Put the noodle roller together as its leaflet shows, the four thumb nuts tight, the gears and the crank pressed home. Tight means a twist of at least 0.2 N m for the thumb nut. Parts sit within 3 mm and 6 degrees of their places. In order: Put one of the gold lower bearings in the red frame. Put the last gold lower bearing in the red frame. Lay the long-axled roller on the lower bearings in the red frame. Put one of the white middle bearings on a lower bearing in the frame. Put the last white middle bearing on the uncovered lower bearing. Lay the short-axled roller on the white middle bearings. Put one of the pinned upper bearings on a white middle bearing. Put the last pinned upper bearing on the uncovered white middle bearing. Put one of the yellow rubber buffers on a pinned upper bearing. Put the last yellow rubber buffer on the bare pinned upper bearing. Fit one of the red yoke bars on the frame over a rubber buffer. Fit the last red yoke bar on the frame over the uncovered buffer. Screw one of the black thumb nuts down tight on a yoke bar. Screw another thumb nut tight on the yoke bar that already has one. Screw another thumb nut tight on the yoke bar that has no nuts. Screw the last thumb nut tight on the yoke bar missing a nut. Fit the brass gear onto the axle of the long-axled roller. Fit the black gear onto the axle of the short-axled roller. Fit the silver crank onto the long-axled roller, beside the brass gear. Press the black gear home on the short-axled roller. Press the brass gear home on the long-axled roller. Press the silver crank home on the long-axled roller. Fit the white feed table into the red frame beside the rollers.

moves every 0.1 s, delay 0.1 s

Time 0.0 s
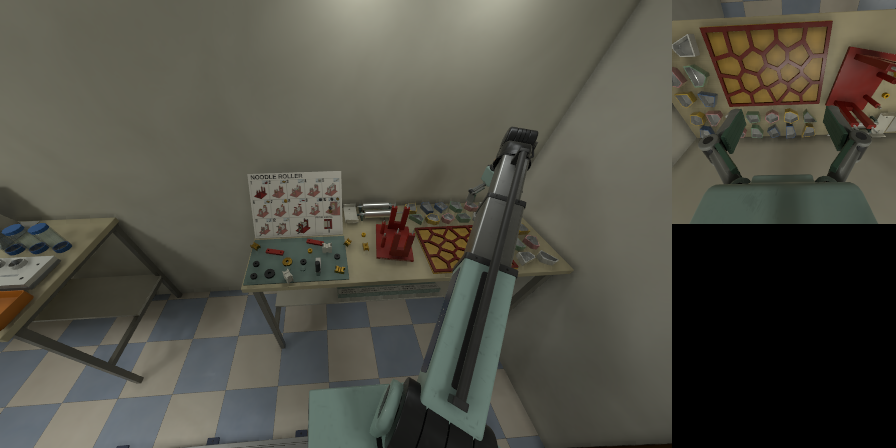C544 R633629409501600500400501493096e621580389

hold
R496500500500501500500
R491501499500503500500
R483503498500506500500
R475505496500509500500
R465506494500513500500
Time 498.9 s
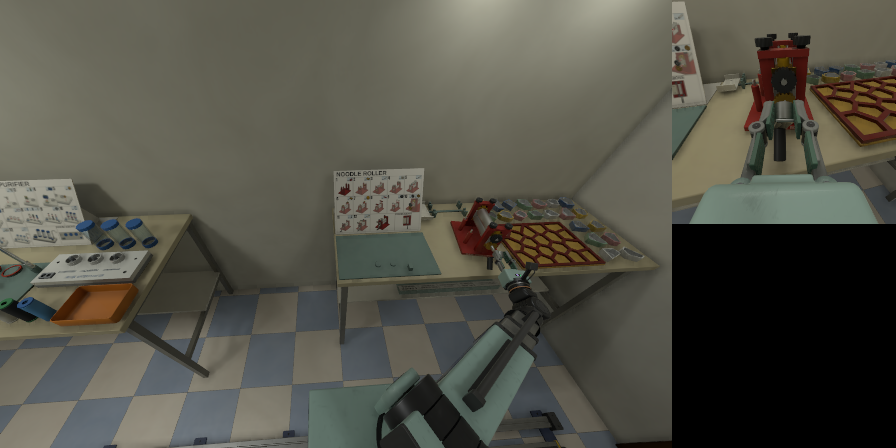C543 R661673388512503599599500488023e633663318

R500500501487500499500
R500500501485501498500
R501499501483501498500
R500500501482501498500
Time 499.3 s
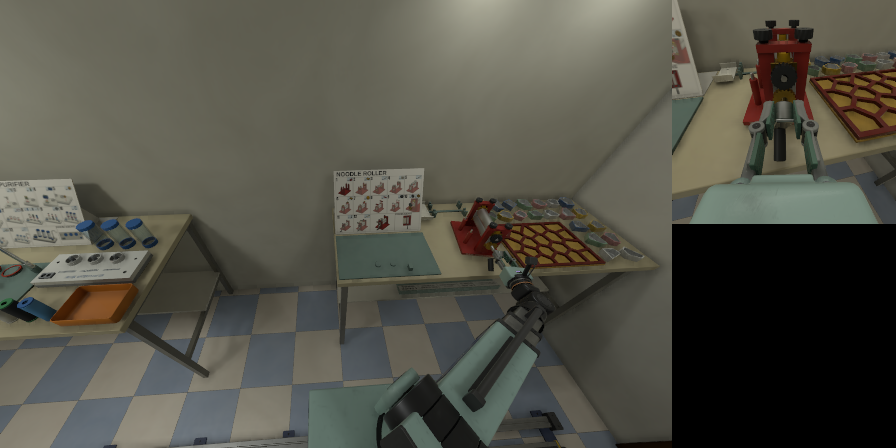C543 R661673388513515598599497488023e633657319

R501499501482501498500
R501500501482501498500
R501499502482502498500
R501500502482502498500
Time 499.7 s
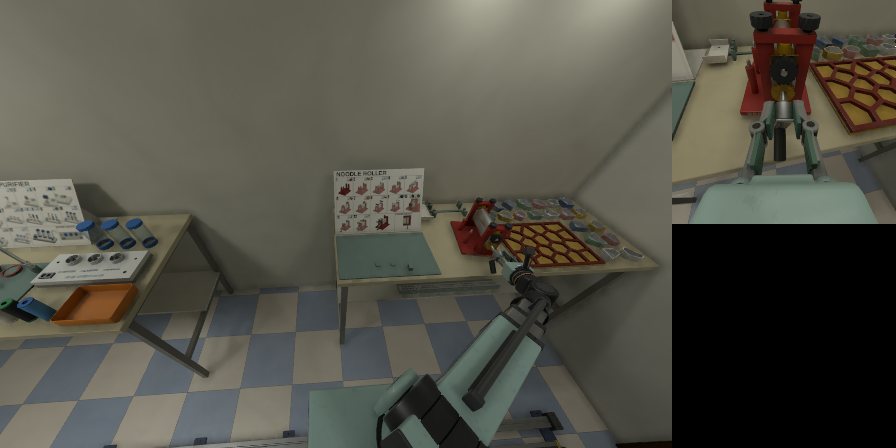C543 R661673389514533593599492488023e632649321

R500500502482501498500
R500500502482501497500
R501500501483501498500
R501499501485501498500
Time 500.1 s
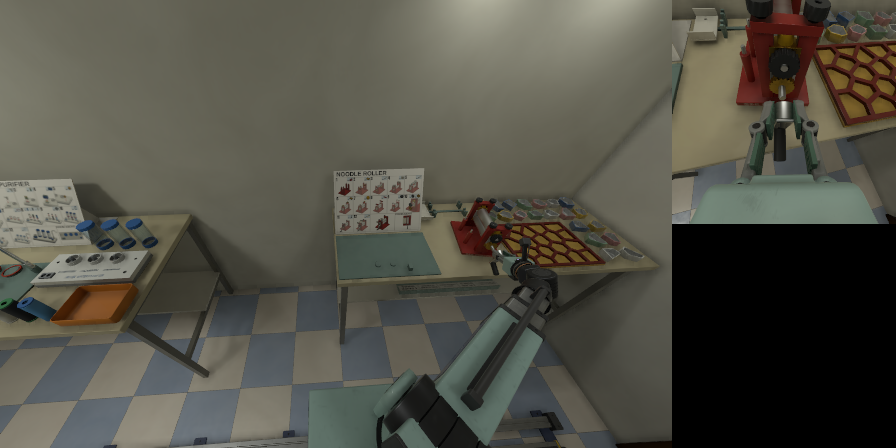C543 R661673389516550585599488489023e631641326

R501499501489501499500
R501499501492501499500
hold
hold
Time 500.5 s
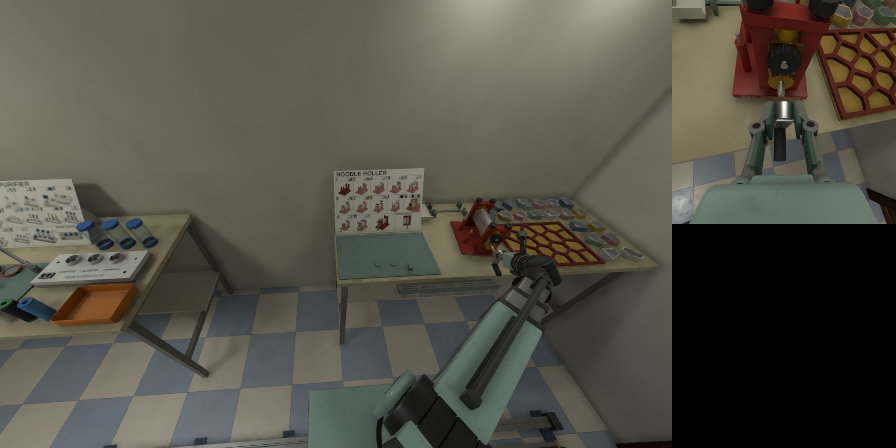C543 R661673390518561577598485489023e631636330

R500500501499500500500
hold
hold
hold
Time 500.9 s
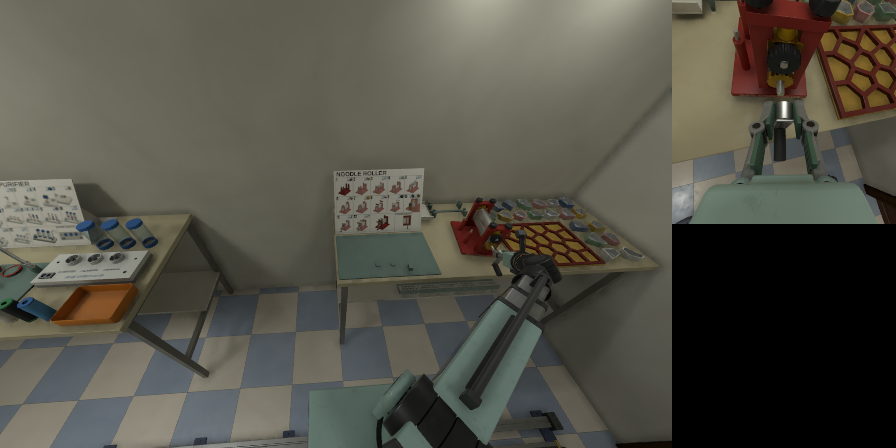C543 R661673390518563575598484489023e631635331

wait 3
R499501500
R499502500
R499504501
R500506502
R500508503499499500500
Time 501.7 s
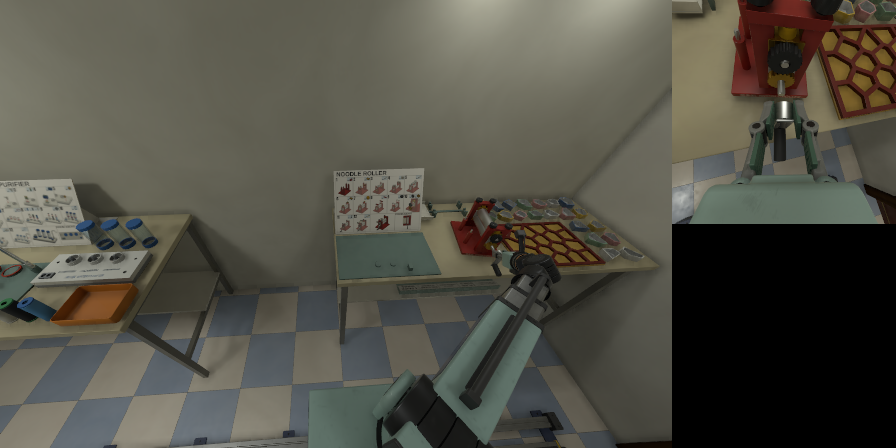C543 R661673390518563575598484489023e630635331

R500509504
R500510504
R499510504
R500508504
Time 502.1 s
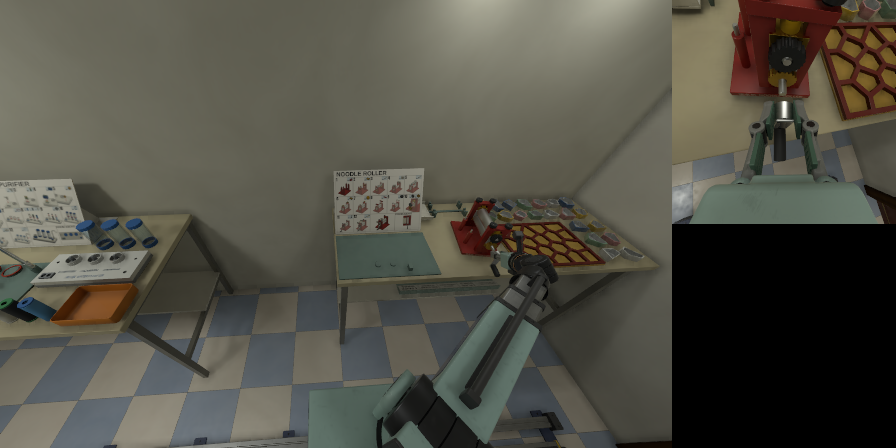C543 R661676391518564575598484490023e631637332

R500505505
R501502505
R501501505
R501500505
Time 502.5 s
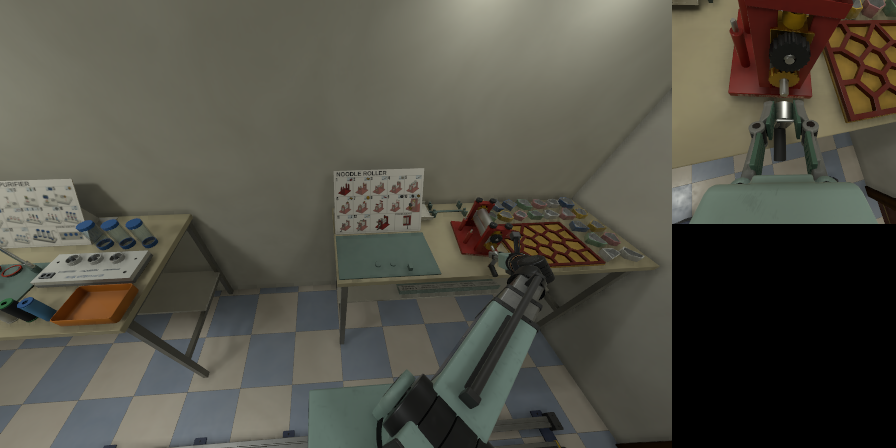C543 R661678393518564575598484490023e631639334

R501500504
R501500504
R500500503
R500500502
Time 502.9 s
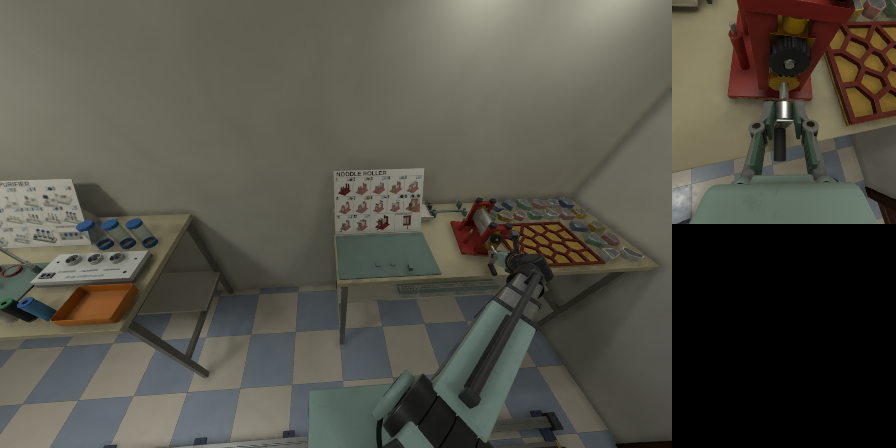C543 R661678394518564575598484491023e631639335

R500500502
hold
hold
hold
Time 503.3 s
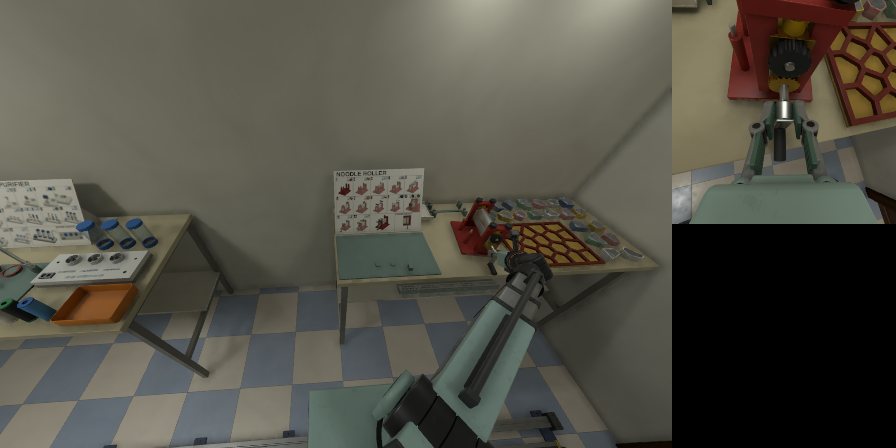C543 R662678395518564575598484491023e632639336

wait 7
R500499501
hold
hold
R500499501
R500499502
hold
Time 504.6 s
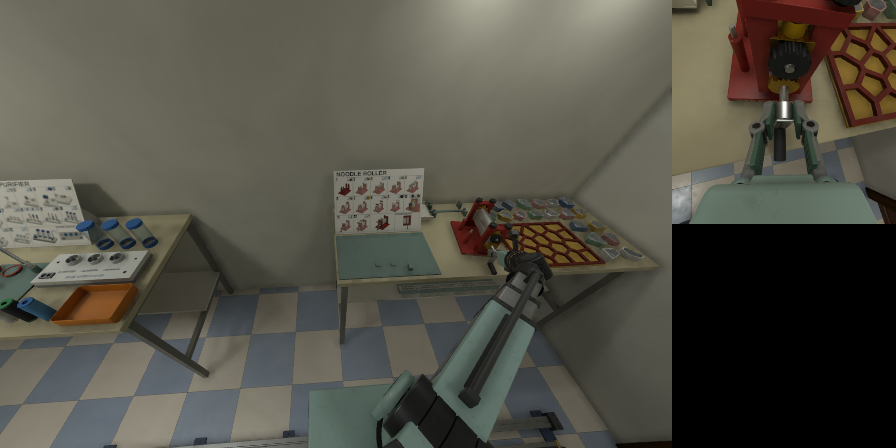C543 R662678395518564575598484490023e632639336

R501500502
R501500502
R500500502
R500500503
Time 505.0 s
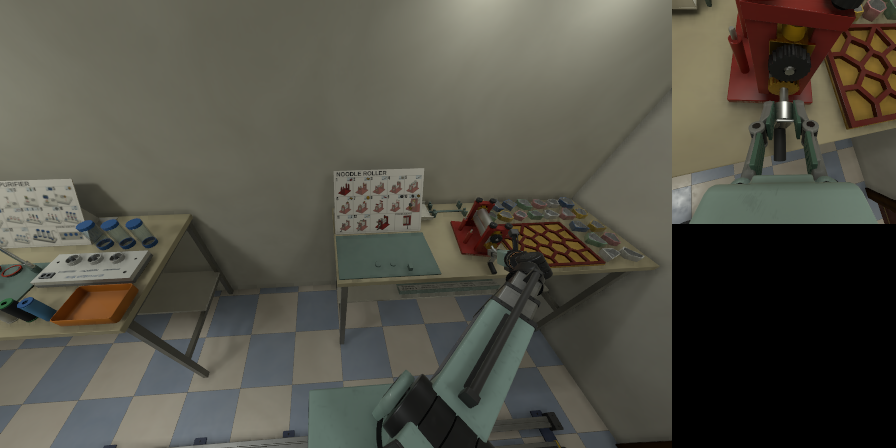C543 R662678396518564575598484490023e632639337

hold
R500499503
hold
R500499502
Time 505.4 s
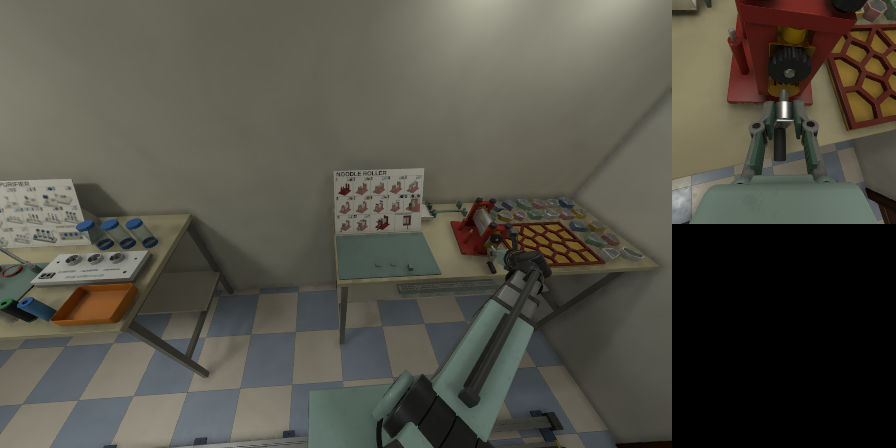C543 R662678396518564575598484490023e632639337

hold
R500500502
hold
hold
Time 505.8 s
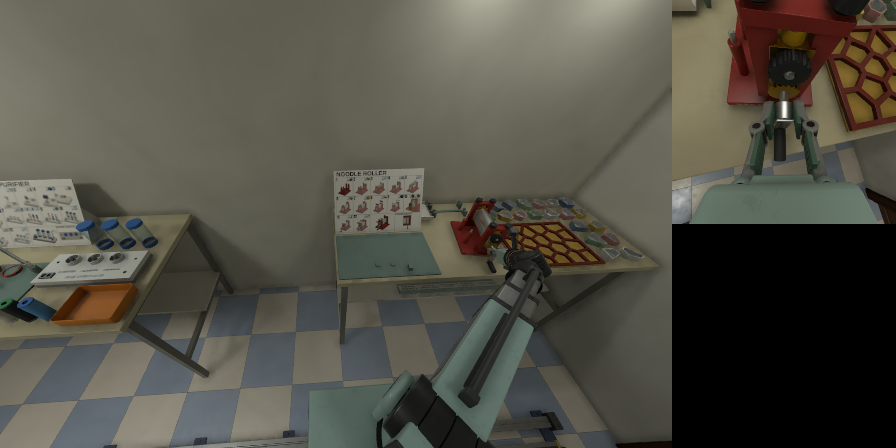C543 R662678397518564575598484490023e632639338

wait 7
R500499501
R500500503
R500500504
R500500505
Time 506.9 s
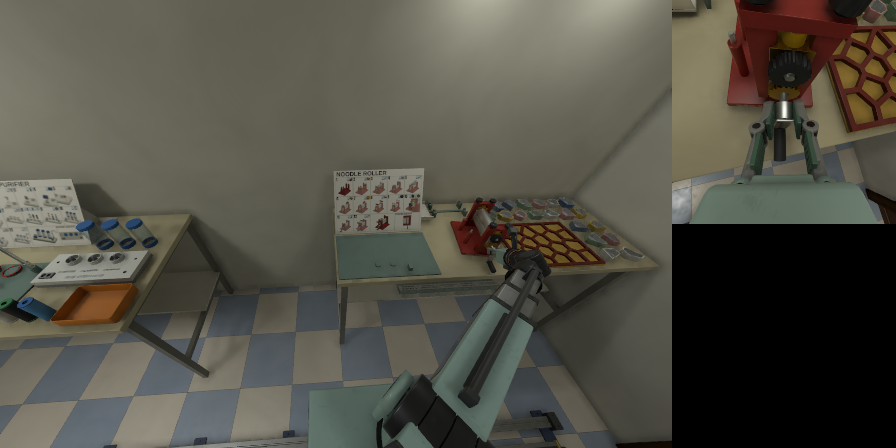C543 R662678398518564575598484490023e632639338

R500500505
R500500505
R500500504
R500500503
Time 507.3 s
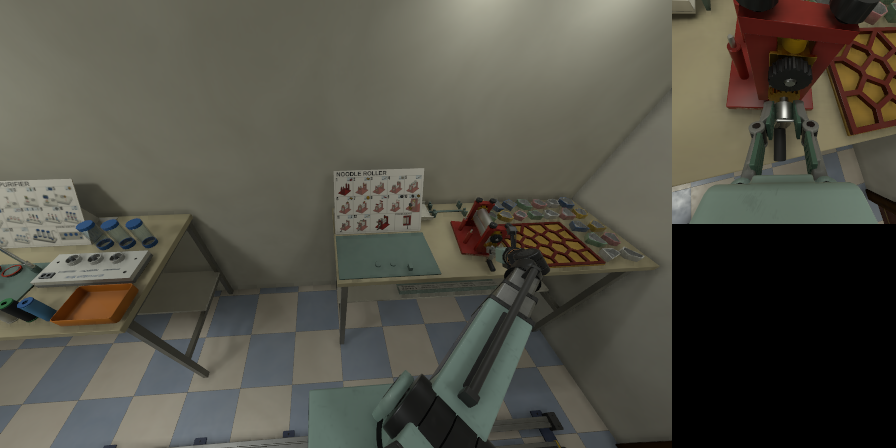C543 R662678399518564575598484490023e632639340

R500500502
R500500502
R500500502
hold
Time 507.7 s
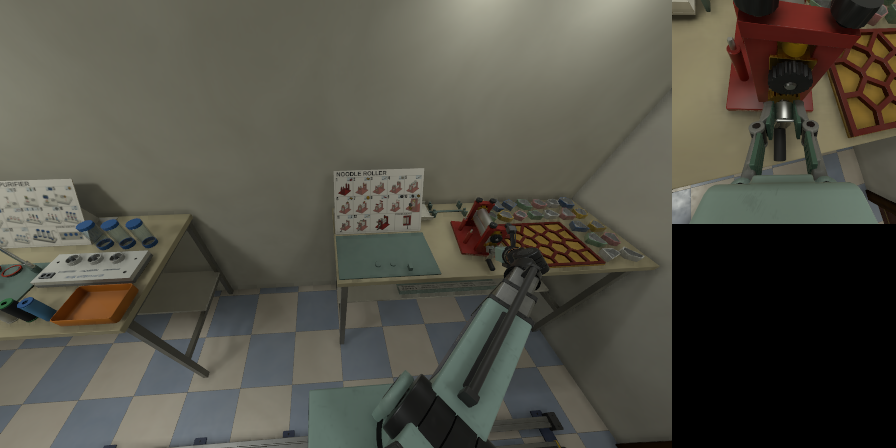C543 R662678400518564575598484490023e632639340

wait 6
R500500501502499500500
R500500501504499499500
R500500500506499499500
R500500500508499499500
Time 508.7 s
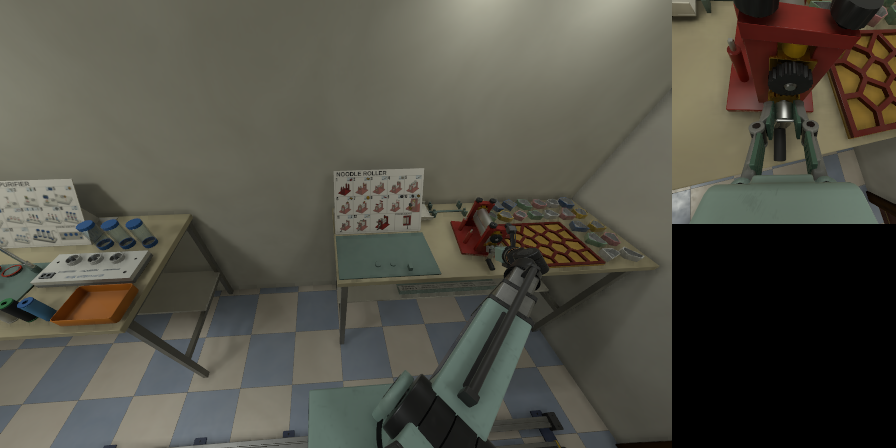C543 R662678400517562577598484491023e632640340

R500500500511498499500
R500500499514497499500
R500501499515497498500
R501501499516497498500
